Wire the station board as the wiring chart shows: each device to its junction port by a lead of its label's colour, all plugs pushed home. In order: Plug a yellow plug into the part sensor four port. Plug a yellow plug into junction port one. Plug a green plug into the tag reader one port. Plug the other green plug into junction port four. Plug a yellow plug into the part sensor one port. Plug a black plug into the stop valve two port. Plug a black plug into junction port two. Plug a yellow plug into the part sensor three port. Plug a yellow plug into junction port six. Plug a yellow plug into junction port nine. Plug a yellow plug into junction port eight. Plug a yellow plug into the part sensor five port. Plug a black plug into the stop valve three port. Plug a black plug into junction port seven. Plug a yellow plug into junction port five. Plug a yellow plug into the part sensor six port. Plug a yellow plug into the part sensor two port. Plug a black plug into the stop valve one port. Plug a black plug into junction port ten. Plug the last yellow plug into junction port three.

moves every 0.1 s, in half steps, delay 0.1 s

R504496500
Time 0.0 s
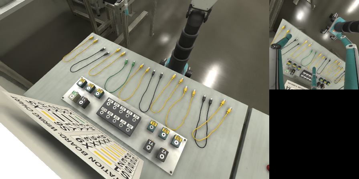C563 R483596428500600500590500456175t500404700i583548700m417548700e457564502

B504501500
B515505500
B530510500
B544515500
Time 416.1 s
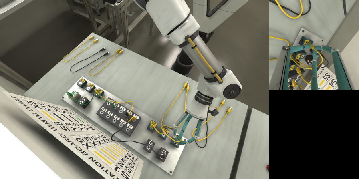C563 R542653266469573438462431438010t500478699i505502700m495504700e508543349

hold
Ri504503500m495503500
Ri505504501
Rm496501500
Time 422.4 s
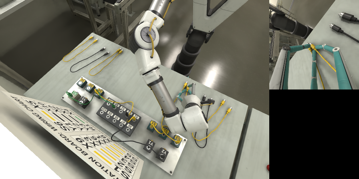C563 R569667335525562575481579442017t500478699i510506700m490506700e504589350

Ri494499499m505499500
Ri493499498m506498499
Ri493498497m507498498
hold
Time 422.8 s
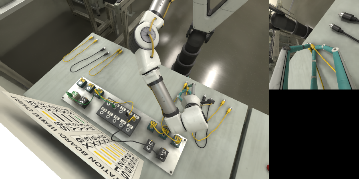C563 R569668336525562575481579442015t500478699i508505700m491505701e504589350

hold
Rm506500498
Rm506501498
R502498500m506502498
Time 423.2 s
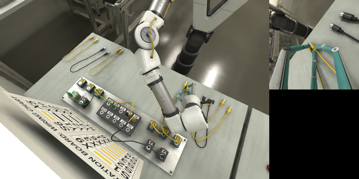C563 R569668336525562575481579442015t500478699i508505700m491505701e504589350

hold
hold
hold
R498484496
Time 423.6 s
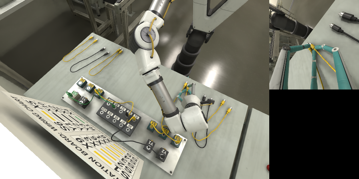C563 R569668335525562575481579442015t500478699i508505700m491505700e504589350

R495466491498500502500
R489438485489504509500
R484420482478508516500e457414506
R476410477472512523500
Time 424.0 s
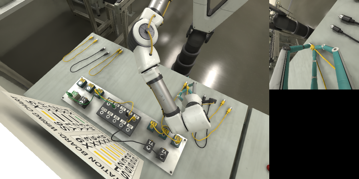C563 R567662334524564573478576439015t500478699i508504700m491507700e502586350

R470408475469514525500
R467412472467514525500
R463416470467514525500
R457422469467514525500
